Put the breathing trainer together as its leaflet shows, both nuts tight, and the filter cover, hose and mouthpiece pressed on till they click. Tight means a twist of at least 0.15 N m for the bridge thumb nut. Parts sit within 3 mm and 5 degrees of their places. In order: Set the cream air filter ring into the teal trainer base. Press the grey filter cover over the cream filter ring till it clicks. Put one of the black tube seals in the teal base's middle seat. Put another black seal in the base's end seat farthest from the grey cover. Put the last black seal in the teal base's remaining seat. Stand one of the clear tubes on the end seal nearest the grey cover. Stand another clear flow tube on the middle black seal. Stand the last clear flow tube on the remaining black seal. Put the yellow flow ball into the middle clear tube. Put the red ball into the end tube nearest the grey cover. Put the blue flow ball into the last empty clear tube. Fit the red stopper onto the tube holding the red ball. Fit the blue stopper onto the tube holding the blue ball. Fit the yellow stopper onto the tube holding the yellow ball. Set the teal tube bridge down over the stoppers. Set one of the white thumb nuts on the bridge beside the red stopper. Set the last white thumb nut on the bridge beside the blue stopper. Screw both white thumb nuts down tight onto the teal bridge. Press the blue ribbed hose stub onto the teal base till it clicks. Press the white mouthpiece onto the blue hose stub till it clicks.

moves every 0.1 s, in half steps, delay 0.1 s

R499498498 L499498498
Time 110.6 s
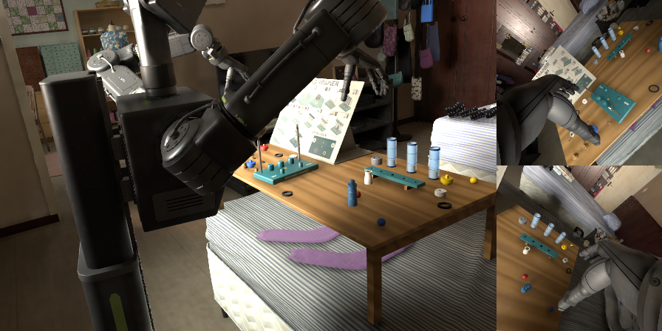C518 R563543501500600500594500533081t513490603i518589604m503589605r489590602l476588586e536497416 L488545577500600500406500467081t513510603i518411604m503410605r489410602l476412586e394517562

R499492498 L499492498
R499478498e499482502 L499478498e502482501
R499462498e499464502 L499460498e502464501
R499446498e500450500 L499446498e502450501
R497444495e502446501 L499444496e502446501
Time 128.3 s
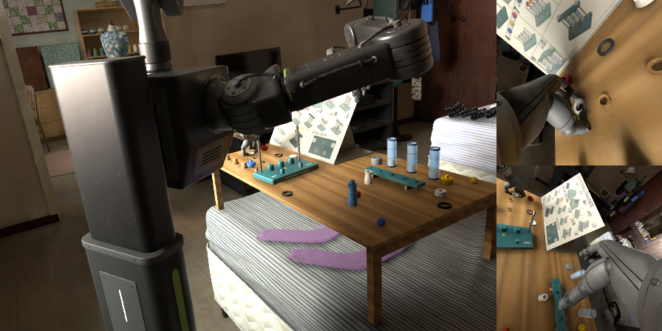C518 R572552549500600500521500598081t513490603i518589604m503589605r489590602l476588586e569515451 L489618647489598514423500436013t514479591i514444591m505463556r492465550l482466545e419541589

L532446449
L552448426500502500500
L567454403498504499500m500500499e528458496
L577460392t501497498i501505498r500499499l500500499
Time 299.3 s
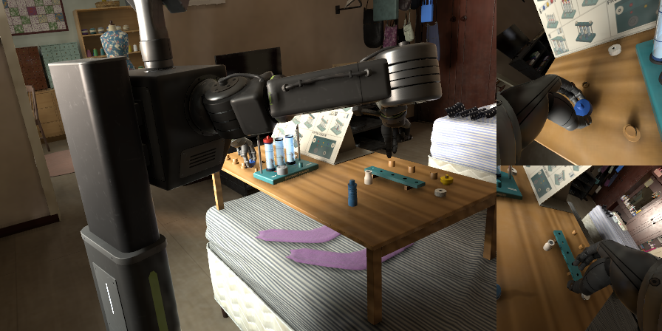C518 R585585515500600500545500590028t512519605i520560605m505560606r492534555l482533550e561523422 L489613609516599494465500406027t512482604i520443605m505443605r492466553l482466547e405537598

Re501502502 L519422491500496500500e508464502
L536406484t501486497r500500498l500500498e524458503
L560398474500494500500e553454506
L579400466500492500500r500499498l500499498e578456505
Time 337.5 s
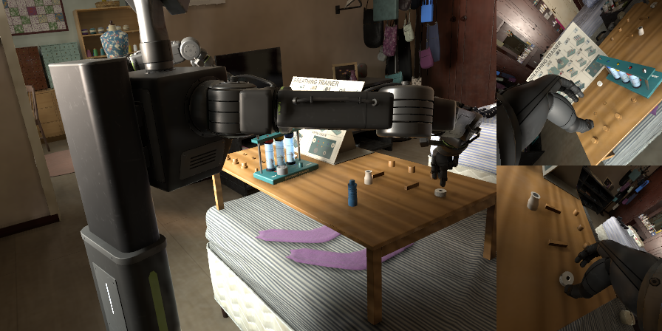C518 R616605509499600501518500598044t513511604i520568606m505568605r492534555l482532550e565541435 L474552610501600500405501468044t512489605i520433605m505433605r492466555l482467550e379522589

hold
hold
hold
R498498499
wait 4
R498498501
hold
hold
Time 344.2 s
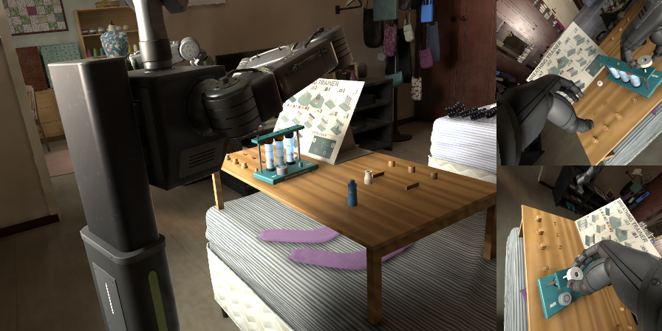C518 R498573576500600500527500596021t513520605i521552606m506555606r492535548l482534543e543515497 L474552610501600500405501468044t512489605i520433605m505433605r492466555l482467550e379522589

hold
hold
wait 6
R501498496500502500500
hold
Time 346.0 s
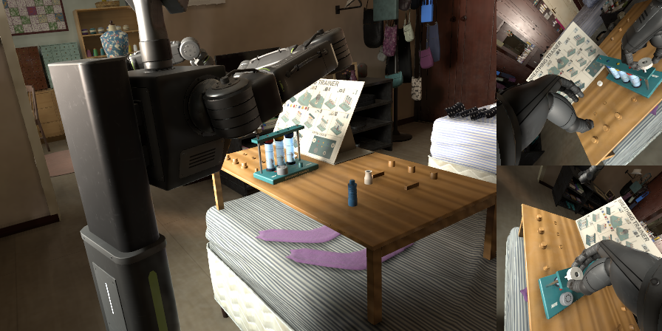C518 R498574576500600500527500596021t513520605i521552606m506555606r492535548l482534543e543516498 L474552610501600500405501468044t512489605i520433605m505433605r492466555l482467550e379522589

R498504501497500491500
R497506503497500491500
R498508501
R498510499
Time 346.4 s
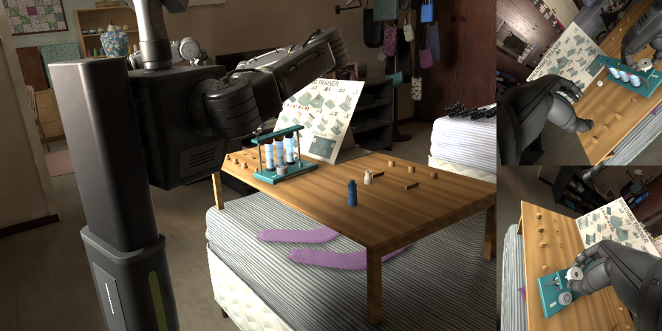C518 R498575576504600499527500596021t513520605i521552606m506555606r492535548l482534543e542516499 L474552610501600500405501468044t512489605i520433605m505433605r492466555l482467550e379522589

R499512498
R501514498
R501514498
R501514496
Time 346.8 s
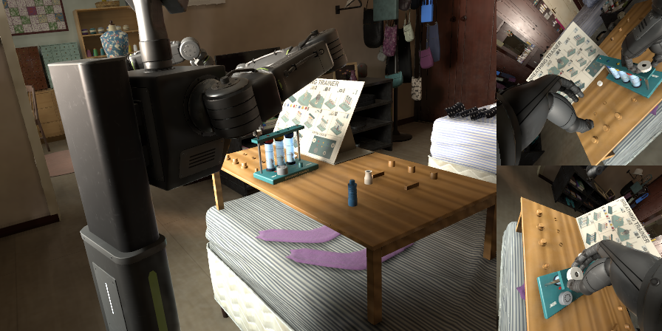C518 R498577576505600498527500596021t513520604i521552606m506555606r492535548l482534543e541516500 L474552610501600500405501468044t512489605i520433605m505433605r492466555l482467550e379522589

hold
R499506496
R499498498
hold
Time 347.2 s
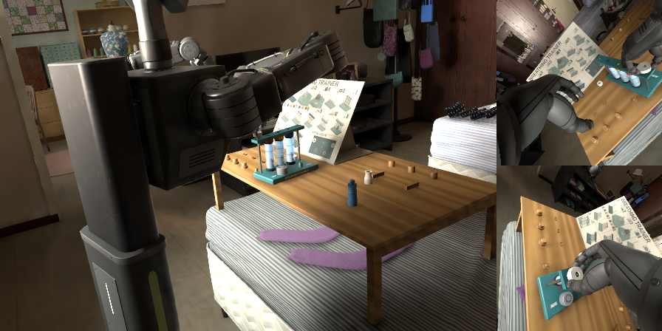C518 R498578577505600499527500596021t513520604i521552606m506555606r492535548l482534543e541517500 L474552610501600500405501468044t512489605i520433605m505433605r492466555l482467550e379522589

hold
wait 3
Rt501507499i499497499m500497499 L506496494
R499498496t500499500i500499500m500499500 L514494488
R499488496i500501500m500501500 L532504476500498500500
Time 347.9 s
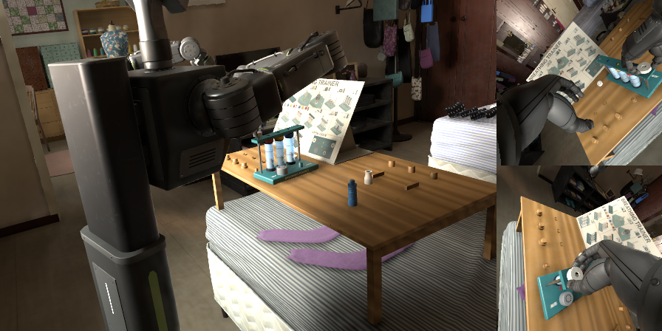C518 R498578577505600498527500596021t513520605i521553606m506555606r492535548l482534543e541517500 L474552610501600500405501468044t512489605i520433605m505433605r492466555l482467550e379522589

R504476493t500499500i500502500m500502500 L548518465500494500500
R522470482t500498500i500502500m500502500 L566536453500490500500
R546470466502502501500t500497500i500502500m500502500 L581550445500486500500
R578482444502504501500t500492500i500511499m500508500r500499502l500500502 L589558439500486500500
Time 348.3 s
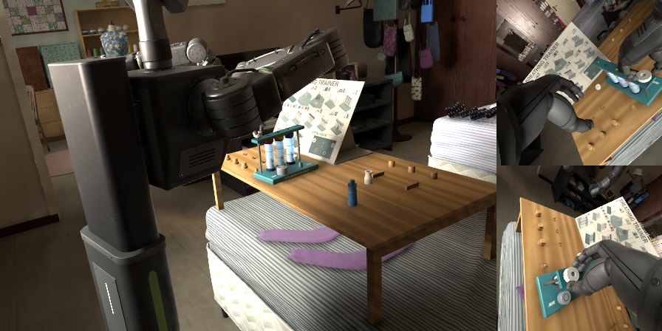C518 R498575576505600498527500596026t513518605i521556606m506557606r492535548l482534543e542516499 L480555606500600500406500465044t512489605i520433605m505433605r492466555l482467550e384519591

R602496426501506502500t500495500i499511499m500507499r500499505l500499503e571496411 L591562440501486498500e593470524
R617508417499506502500t500498500i499507499l501498503e576504394 L582558443501486498500
R623514412499508502500t500501500i499501500l500499504e573506382 L572552449501488498500
R624516408499508502500r500500502e567514376 L556542459501490498500
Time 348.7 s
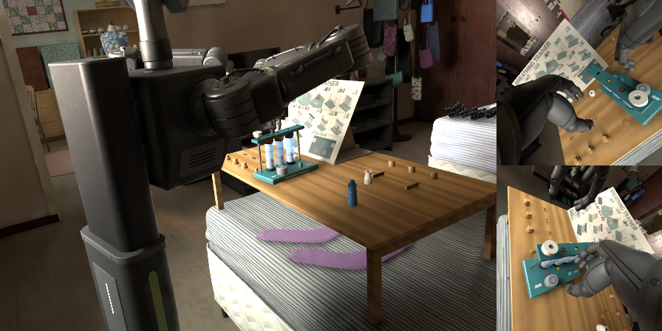C518 R514574565504600499530499595040t513513605i520566605m506565605r492534552l482533546e551515487 L495565597500600500410500457044t512489605i520433605m505433605r492466555l482467550e397515595

R626518409499508502500e558516371 L544534465
R626518409499508502500r500500502l501500501e548518370 L532522476
R626520409499508502500l501500501e538518369 L522514484500498500500
R626518409499510502500 L514508490
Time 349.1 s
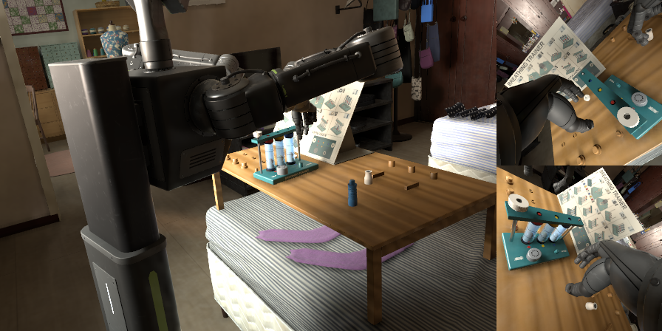C518 R534577551503600500534499594039t513514605i520565605m506565605r492534554l482533549e561517467 L502570592500600500411500454044t512489605i520433605m505433605r492466555l482467550e407513596

R626518409499510502500r500500501l500500501
R626518409499510502500 L501500496
R626518409501508502500
R626518409501508502500e495522386
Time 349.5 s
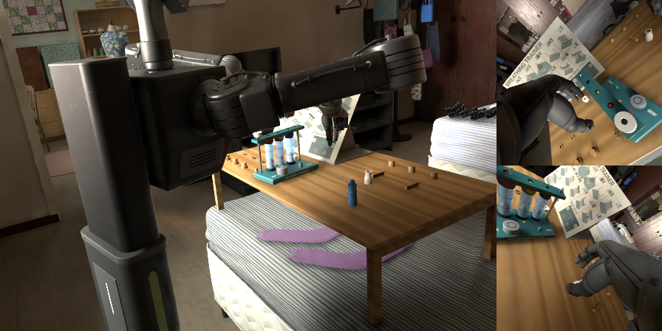C518 R553580538502600500538500592039t513514605i520565605m506565605r492534555l482533550e565521447 L504571591500600500411500454044t512489605i520433605m505433605r492466555l482467550e410513596

R625520411501508502500e490518397
R618518415500508500500
R607516422500508500500
R591512436
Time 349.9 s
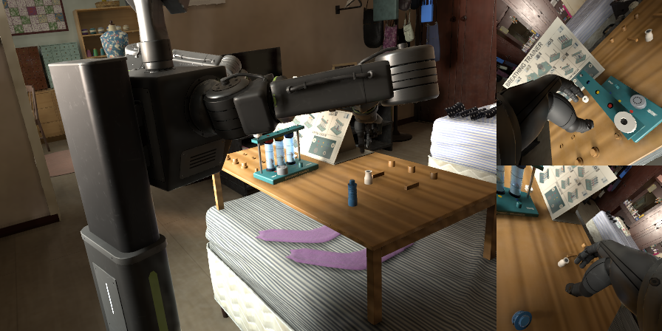C518 R570583526500600500542500591039t513514605i520565605m506565605r492534555l482533550e564524430 L504571591500600500411500454044t512489605i520433605m505433605r492466555l482467550e410513596

R573510447500504500500
R551506461
R535504475
hold
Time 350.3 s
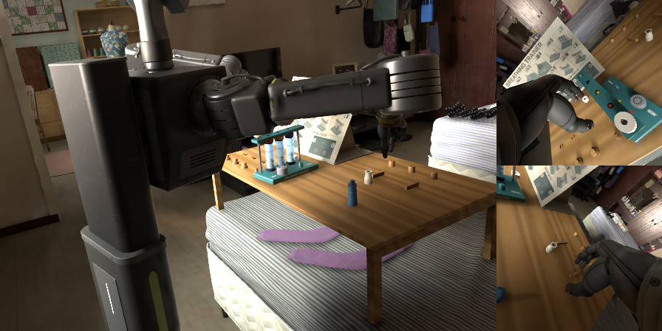C518 R583585516500600500544500590039t513514605i520565605m506565605r492534555l482533550e562527422 L504571591500600500411500454044t512489605i520433605m505433605r492466555l482467550e410513596

R508500494
hold
R499498498
hold
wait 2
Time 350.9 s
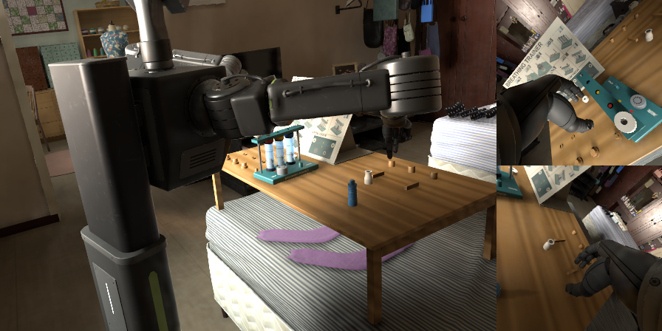C518 R585585515500600500544500590039t513514605i520565605m506565605r492534555l482533550e561527421 L504571591500600500411500454044t512489605i520433605m505433605r492466555l482467550e410513596

hold
hold
R496498501 L498500501
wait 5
R498500499 B500505497
B500513492
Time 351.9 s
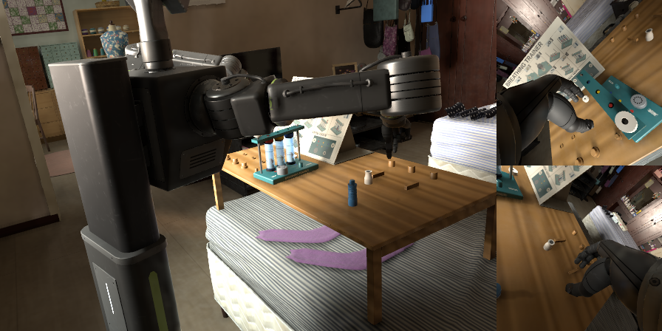C518 R585585515500600500544500590039t513514605i520565605m506565605r492534555l482533550e561527421 L504571591500600500411500454044t512489605i520433605m505433605r492466555l482467550e409513596

B500522486
B501531481
B501540476
B501548471
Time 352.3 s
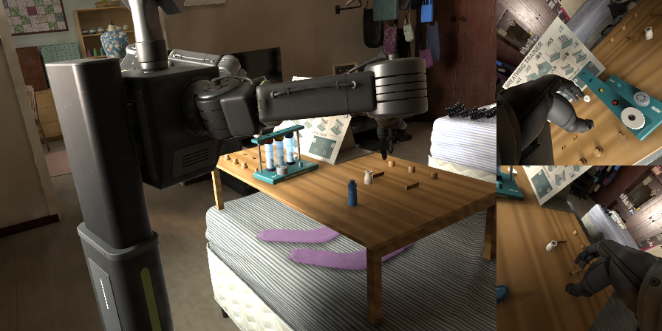C518 R581585516500600500547500588039t513514605i520565605m506565605r492534555l482533550e554527423 L502571594500600501410500457044t512489605i520433605m505433605r492466555l482467550e408513603

B502555466
L496498499 B503561462
R498498501 B503565460
B502568458
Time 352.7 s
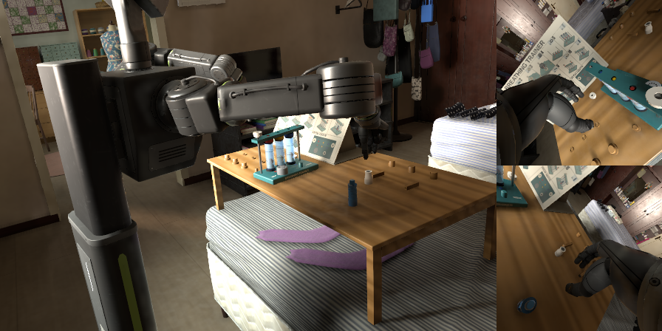C518 R570585519500600500555500583039t513514605i520565605m506565605r492534555l482533550e534527429 L499571605500600501406500466044t512489605i520433605m505433605r492466555l482467550e407513623

B503571456
B503573455
B503572455
B503570456
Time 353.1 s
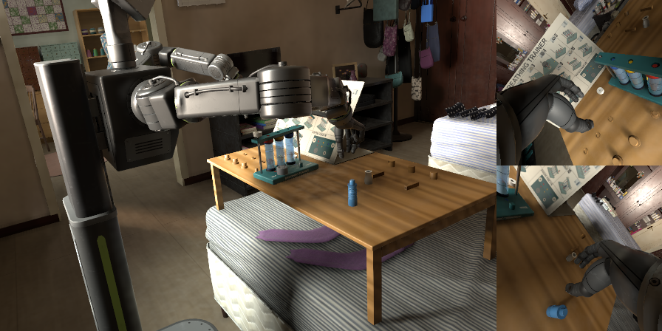C518 R556585525500600500566500576039t513514605i520565605m506565605r492534555l482533550e509527440 L496571619500600500402500478044t512489605i520433605m505433605r492466555l482467550e407513648

B503568458
B503564461
B502559464
B502553468
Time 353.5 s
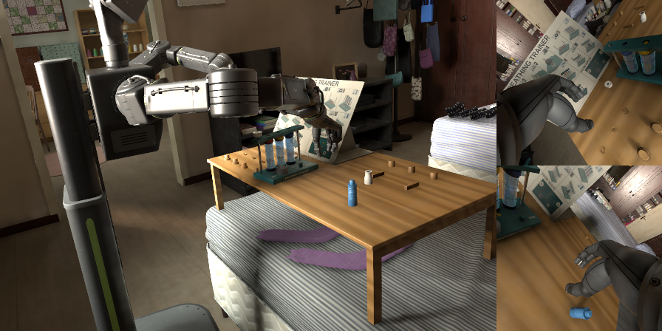C518 R543585532500600500574500567039t513514605i520565605m506565605r492534555l482533550e486527454 L496571633500600500400500490044t512489605i520433605m505433605r492466555l482467550e411513673

B501545472
B501537477
B500529482
B500520487
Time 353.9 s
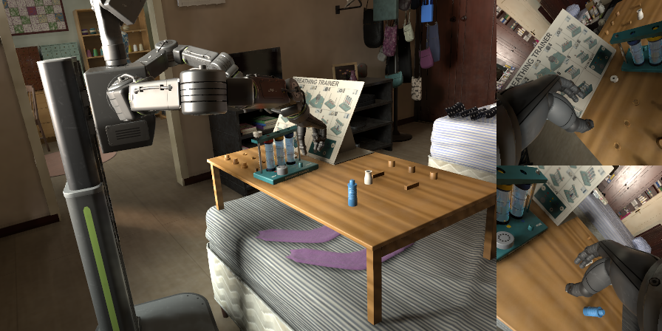C518 R535585539500600500580500560039t513514605i520565605m506565605r492534555l482533550e472527465 L496571643500600500400500498044t512489605i520433605m505433605r492466555l482467550e415513689

B500510493
hold
hold
hold
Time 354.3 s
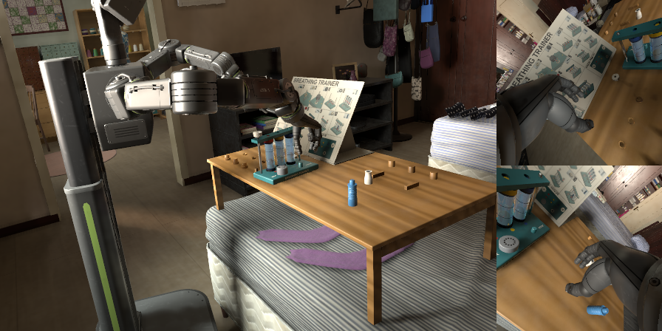C518 R533585540500600500581500558039t513514605i520565605m506565605r492534555l482533550e468527468 L497571646500600500400500501044t512489605i520433605m505433605r492466555l482467550e416513694

hold
hold
hold
hold
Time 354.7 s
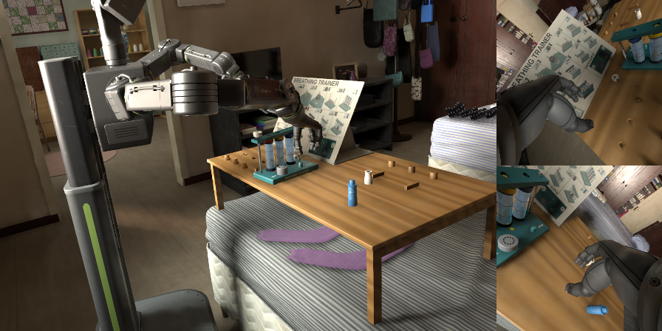C518 R533585540500600500581500558039t513514605i520565605m506565605r492534555l482533550e468527468 L497571645500600500400500501044t512489605i520433605m505433605r492466555l482467550e416513694

hold
hold
hold
L504498495
L512500487
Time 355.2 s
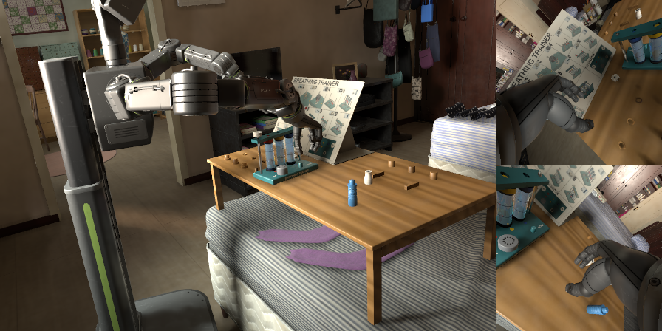C518 R533585540500600500581500558039t513514605i520565605m506565605r492534555l482533550e468527468 L497571645500600500400500501044t512489605i520433605m505433605r492466555l482467550e416513694

L528514475
L546532464
L563554450
L574572441
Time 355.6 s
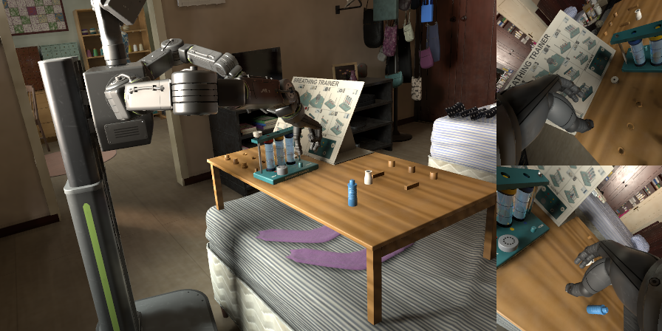C518 R533585540500600500581500558039t513514605i520565605m506565605r492534555l482533550e468527468 L500573642500600500400500501044t512489605i520433605m505433605r492466555l482467550e421513692

L581584435e605534436
L584588431e603540429
L584590431e599548423
L581588435e591556421
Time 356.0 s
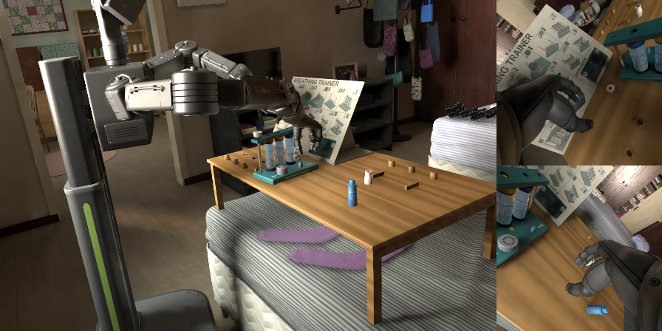C518 R533585540500600500581500558039t513514605i520565605m506565605r492534555l482533550e468527468 L513584633499600500400499501044t512489605i520433605m505433605r492466555l482467550e436517683

L572582440e577558425
L563576450499500498500e562558433
L548564460e546548445
L534554471
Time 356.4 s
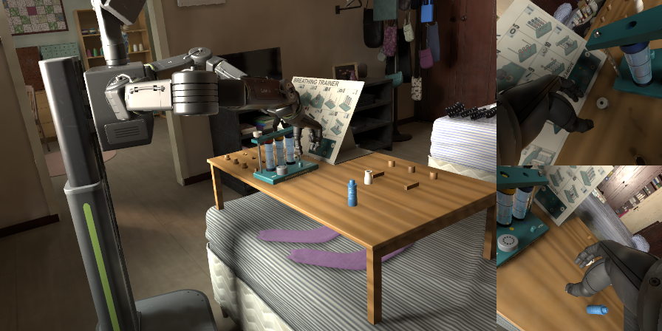C518 R533585540500600500581500558039t513514605i520565605m506565605r492534555l482533550e468527468 L525597623499600500400499501044t512489605i520433605m505433605r492466555l482467550e449525671

L520540483
L511528491
L505516497
L500508500
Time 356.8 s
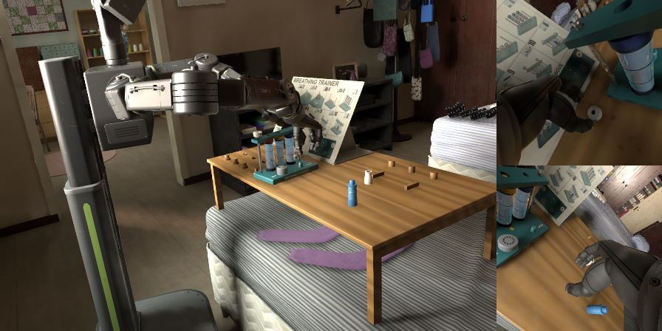C518 R533585539500600500581500558039t513514605i520565605m506565605r492534555l482533550e468527468 L529605619500600500400500501044t512489605i520433605m505433605r492466555l482467550e453530666

hold
hold
hold
hold
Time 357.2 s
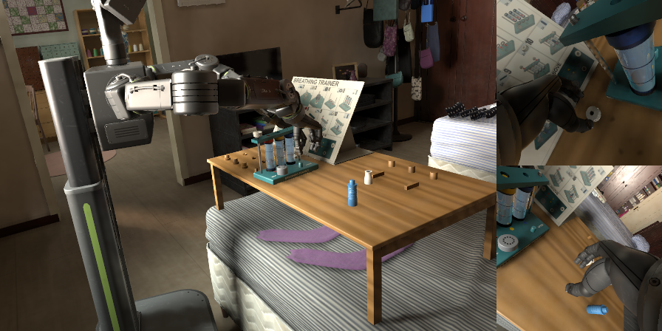C518 R533585539500600500581500558039t513514605i520565605m506565605r492534555l482533550e468527468 L530606619500600500400500501044t512489605i520433605m505433605r492466555l482467550e453531665

hold
L494510500
L492522500
L490534499
L492540500
L494536498
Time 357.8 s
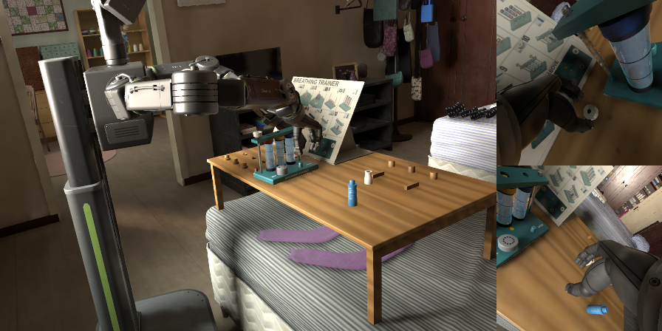C518 R533585539500600500581500558039t513514605i520565605m506565605r492534555l482533550e468527468 L529608619500600500400500501044t512489605i520433605m505433605r492466555l482467550e453533665

L496526499
L498514499
hold
L498502501
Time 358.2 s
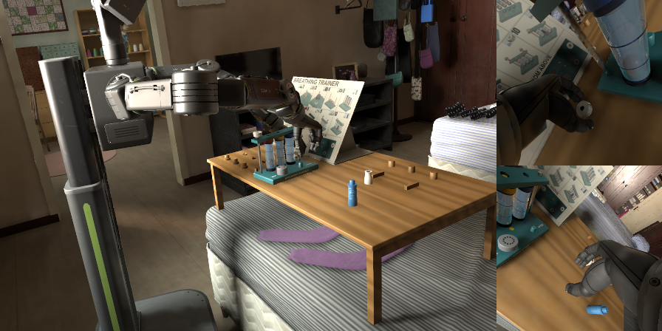C518 R533585540500600500581500558039t513514605i520565605m506565605r492534555l482533550e468527468 L529613619500600500400500501044t512489605i520433605m505433605r492466555l482467550e454536665

Lt500497500i499503500m500503500
Lt500495500i499505500m500505500
Lt500495500i500505500m500505500
Lt500495500i500505500m500505500
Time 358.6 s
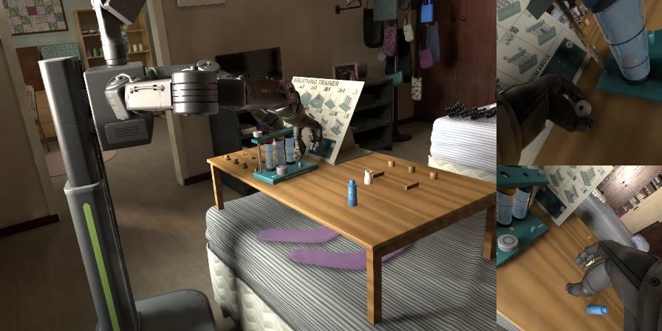C518 R533585539500600500581500558039t513514605i520565605m506565605r492534555l482533550e468527468 L529614619500600500400500501039t513487605i520436605m505435605r492466555l482467550e454537664

Lt500495500i500505500m500505500
Lt500495500i500505500m500505500
Lt500495500i500506500m500505500
Lt500495500i500506500m500505500
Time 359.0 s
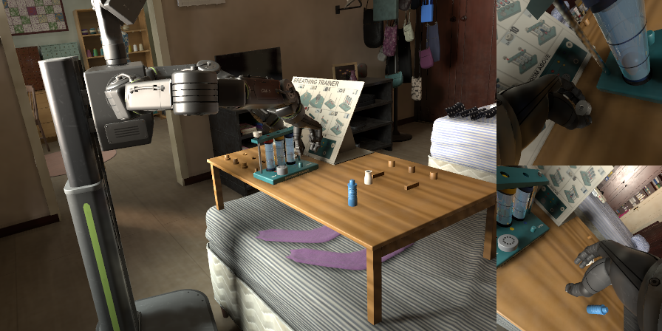C518 R533585539500600500581500558039t513514605i520565605m506565605r492534555l482533550e468527468 L529614619500600500400500501027t513481605i520442605m505442605r492466555l482467550e454537664

Lt500499500i500501500m500501500
L498492501t500494499i500502499m500502499
L498482501t501489497i499504498m500504498r500500498l500500498
L498464501t501486496i499506498m500506497l501500498e501474502
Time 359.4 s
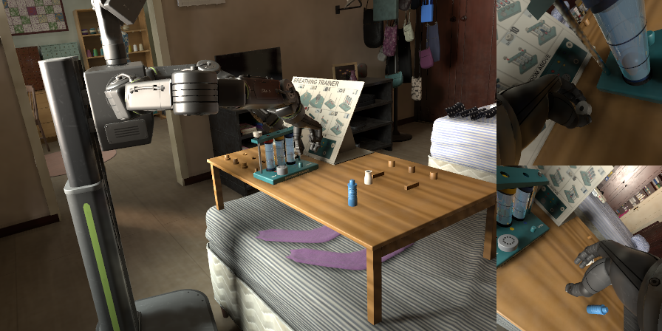C518 R533585539500600500581500558039t513514605i520565605m506565605r492534555l482533550e468527468 L529614619500600500400500501024t513480605i520444606m505444606r492466555l482467550e454537665

L496444501r500500497l501500498
L496420501500502500500i499507499m500507498l501500498
L498398499500504500500r500500498l500500498
L499380496500506500500i499507498r500500498l500500498e489432507
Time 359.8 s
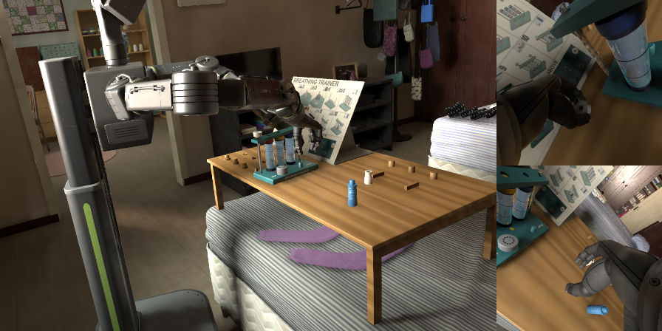C518 R533585539500600500581500558039t513514605i520565605m506565605r492534555l482533550e468527468 L529607619500600500400500501022t513478604i520445605m505444605r492466552l483467547e453532666

L502370488500508500500e489426501
L504368472500510500500t501487497r500500498l500500498
L507376456499510502500
L510394438499508502500
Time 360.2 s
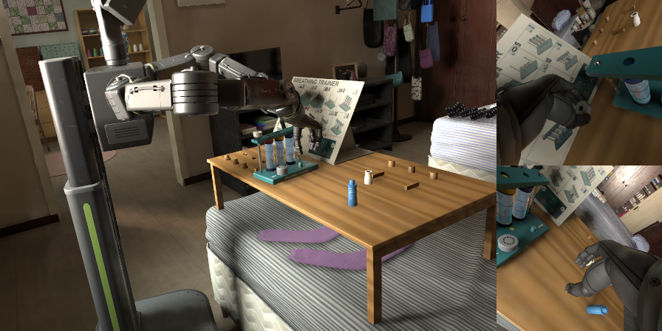C518 R533585540500600500581500558039t513514605i520565605m506565605r492534555l482533550e468527468 L529588617501600500400501505021t513479604i520445605m505444605r492467550l483467545e451521667

L513414429499506502500r499499498l500499499
L514438427500504500500
L513460431500504500500
L507484448
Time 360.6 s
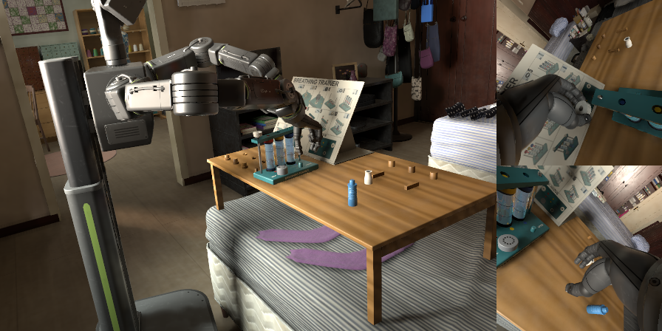C518 R533585539500600500581500558039t513514605i520565605m506565605r492534555l482533550e468527468 L531573607500600500400500508021t513479604i520446605m505444605r491466548l482467544e453515660

L504504466e516502469
L501514484
L500516494
hold
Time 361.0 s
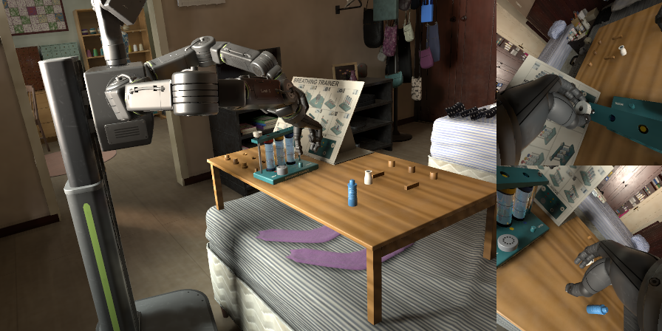C518 R533585539500600500581500558039t513514605i520565605m506565605r492534555l482533550e468527468 L533572600499600500400499510021t513479604i520446605m505444605r491466548l482466543e456514655

hold
hold
hold
hold
hold
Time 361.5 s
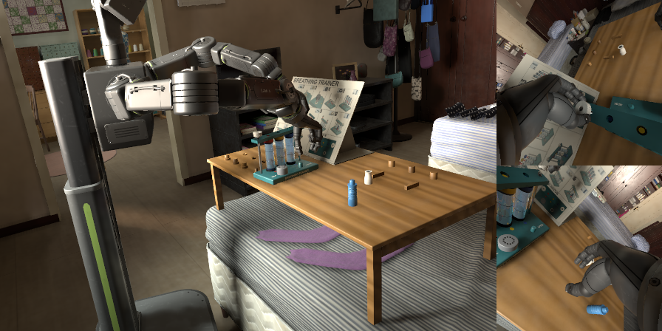C518 R533585539500600500581500558039t513514605i520565605m506565605r492534555l482533550e468527468 L533574600500600500400500510021t513479604i520446605m505444605r491466548l482466543e456515655

hold
L498500501502500499500
L500504500509500497500
L500508500511500497500
L500512500
L498514499
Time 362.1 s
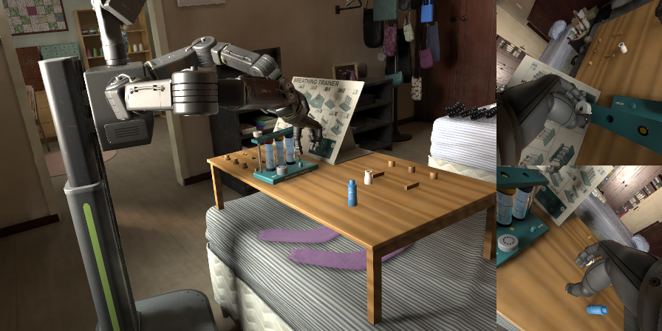C518 R533585539500600500581500558039t513514605i520565605m506565605r492534555l482533550e468527468 L533575600501600504400500510021t513479604i520446605m505444605r491466548l482466543e457515654

L498514501502500499500
L496514501
L496514501
L498498501
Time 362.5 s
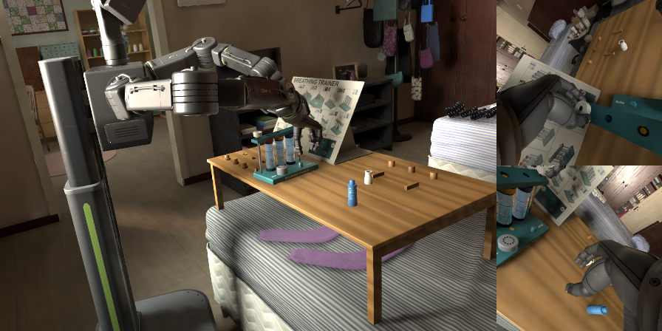C518 R533585539500600500581500558039t513514605i520565605m506565605r492534555l482533550e468527468 L533577600501600505400501510021t512479604i520446605m505444605r491466548l482466543e457515653

hold
L499492502
Lt502486497i500505499r500499499l500499499
hold
